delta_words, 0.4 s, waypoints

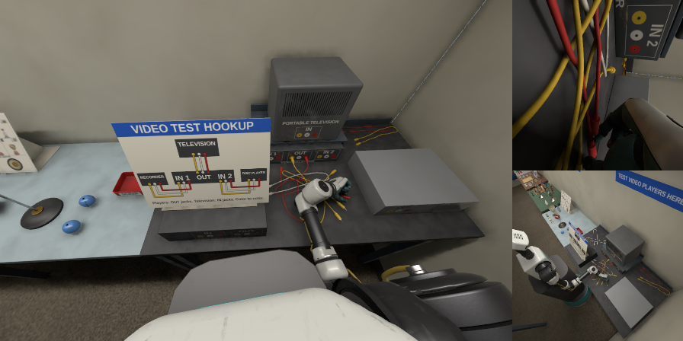R 381 649 351, 75 61 -26, 33 0 94, 10, tips 15 29 124, 15 65 126, 6 44 74, -10 40 66, -21 39 60. Base. Head -9 52. Camera 661, 0 80 60, 100 0 0

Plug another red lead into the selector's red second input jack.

R down 3 near 1 tipaway 0 close 5t500504501i501494500m500500499r500500500l500500500 B500500500
